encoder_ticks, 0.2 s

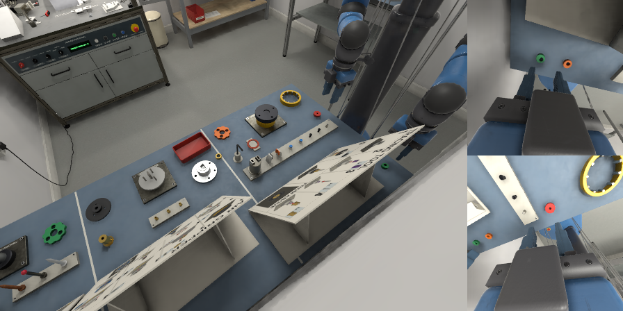R joints -16 1 108 0 -110 50, 424 -122 120, -1 -1 -100, -57 -82 1, 40. L joints -9 14 83 0 -98 -8, 517 144 72, -1 0 -100, -29 -96 0, 40. Torso joints 820. Base. Camera 1148 -18 680, -44 -37 -82, -58 81 -5
1872,2065,3275,2044,799,2621,40,1944,2209,2993,2051,937,1961,40,820,0,0,2048

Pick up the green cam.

1834,2076,3259,2047,809,2682,40,1953,2226,2941,2050,973,1940,40,820,0,0,2048
